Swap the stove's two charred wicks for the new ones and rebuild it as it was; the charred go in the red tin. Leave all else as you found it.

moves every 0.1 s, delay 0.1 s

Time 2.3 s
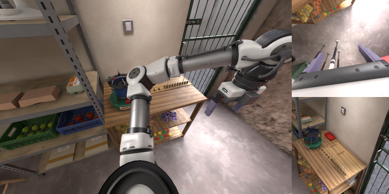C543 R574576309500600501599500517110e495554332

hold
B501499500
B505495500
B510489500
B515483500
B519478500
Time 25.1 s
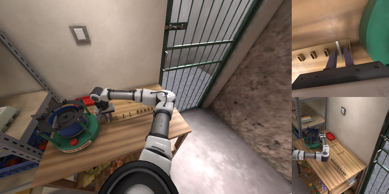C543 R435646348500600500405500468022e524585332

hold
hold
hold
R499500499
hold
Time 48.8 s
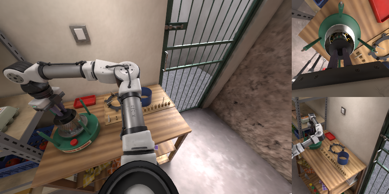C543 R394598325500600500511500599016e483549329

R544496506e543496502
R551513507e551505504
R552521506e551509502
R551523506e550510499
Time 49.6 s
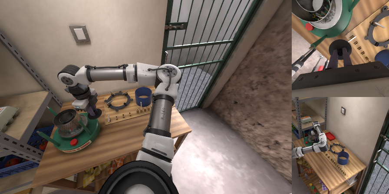C543 R433608330500600501511500599016e520551328

R551523506e547513484
R550524506e546516482
R548526506e543516480
R541534505e536519482
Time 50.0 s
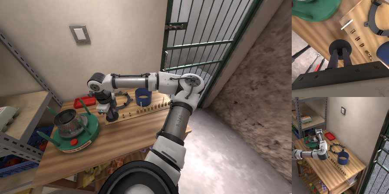C543 R454618333500600500511500599016e541557322

R532541504e527521486
R520548502e516523493
R509550501e506524500
R502543500e501521503
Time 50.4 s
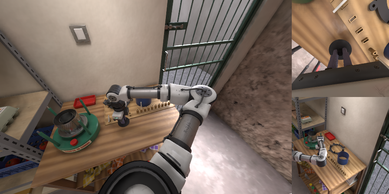C543 R465635334500600500512500599016e553566316

R500533500
R500522500
R500513500
R500505500
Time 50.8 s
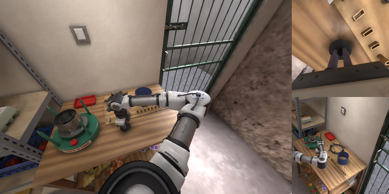C543 R465648334500600500512500599016e552573317

hold
hold
R500500500500500500510
R500500500500500500507
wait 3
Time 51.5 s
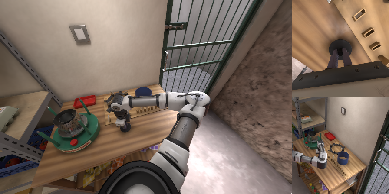C543 R465649334501600500512500599018e552574317

hold
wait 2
R500491500
R500479500
R498464500e500481498
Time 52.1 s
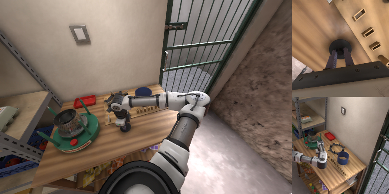C543 R465648334500600500512500599023e553574317

R495454500500501500500e496474499
R489448499500504500500e492472501
R482447497500507500500e485473505
R473451495500510500500e478472509
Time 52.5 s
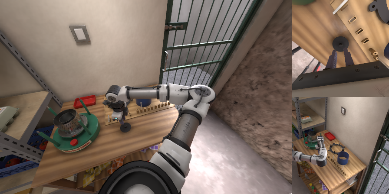C543 R463630334501600500514500599023e551564317

R465456494500512500500e469473513
R457464493500515500500e460475516
R451472492500517501500e454477516
R446481491500518501500e450483516
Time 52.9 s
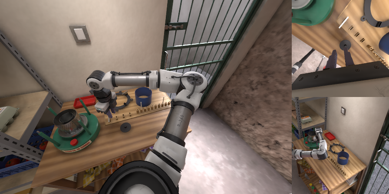C543 R450612332501600500530500595023e539553322

R444487491500519501500e446499519
R444493491500520500500e444504518
R444496491500520500500e444498512
R444497490500520501500e444492505
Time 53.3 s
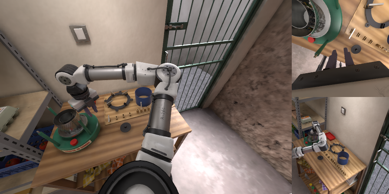C543 R427605328501600500555500583023e517550329

R443496490501520501500e444501504
R443496491501520501500e443508503
R444497491500520501500
R447497491500519501500
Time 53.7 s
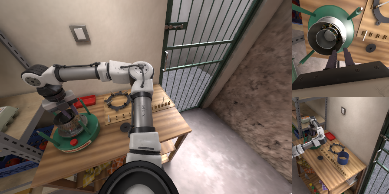C543 R403603323501600500577500564023e493550331

R451497491500517501500
R462498494501513501500
R474499496501509500500e476498492
R488499498500505500500e488496495
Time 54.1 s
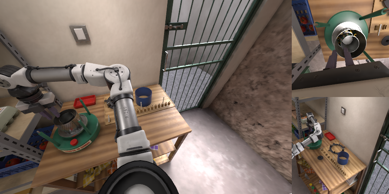C543 R384602320501600499590500544023e473551328

R496499500
R500500501500500501500
hold
hold
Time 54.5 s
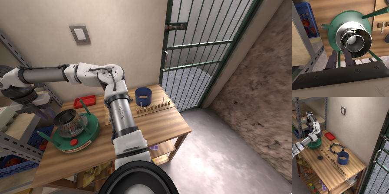C543 R380602319501600499592500540023e470550326

R500502500500500500492
R500504500
R500505500
R500505499
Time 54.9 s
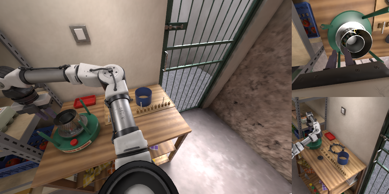C543 R380603319500600499592500540023e470550326

R500505499
R500506500
R500511500
R501515500
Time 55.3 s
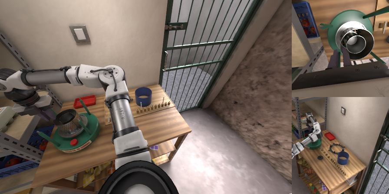C543 R380605319500600499592500540015e470552327

R501517500
R500515500
R500509500
hold
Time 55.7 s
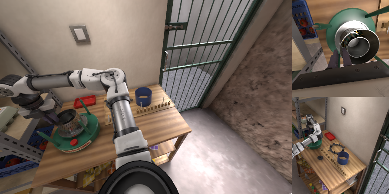C543 R380612319500600499592500540015e470555328

hold
hold
R500500500500500500485
hold
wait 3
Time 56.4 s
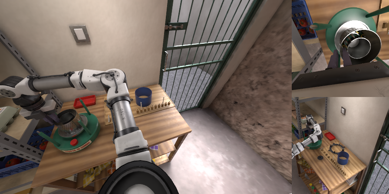C543 R380612319500600499592500540015e470555328

hold
hold
hold
R500491500
R500480500e499488496
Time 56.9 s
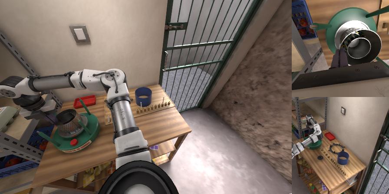C543 R381612319500600499592500540002e470555328

R499465500e499480493
R500454500e499478492
R504447501e502476491
R510446502e506476492
